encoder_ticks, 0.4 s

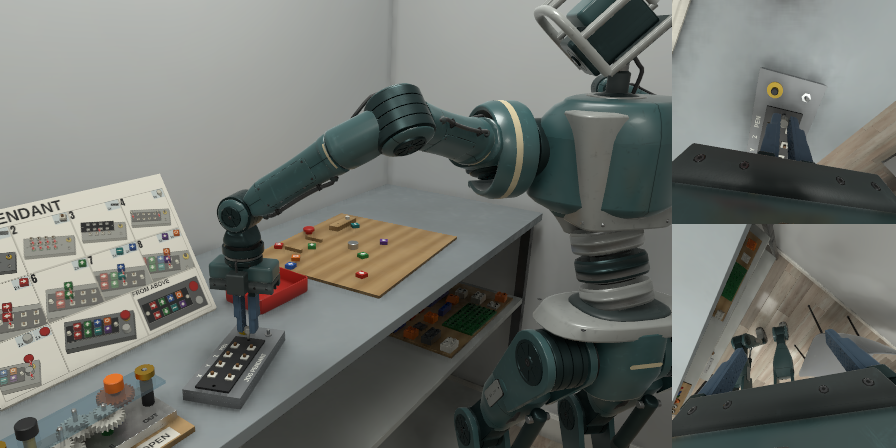R joints 74 52 -55 125 95 -114 71, 358 -212 205, 0 0 -100, 0 -100 0, 110. L joints 63 136 -107 87 -65 57 -82, -23 687 58, 0 0 -100, -39 -92 0, 11. Torso joints 381. Base. Camera -919 695 549, 93 -17 -33, -18 -98 0
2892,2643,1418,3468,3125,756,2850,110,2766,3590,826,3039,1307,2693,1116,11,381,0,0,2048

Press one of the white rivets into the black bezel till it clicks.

2892,2643,1418,3468,3125,756,2851,110,2771,3583,814,3038,1305,2682,1118,0,381,0,0,2048
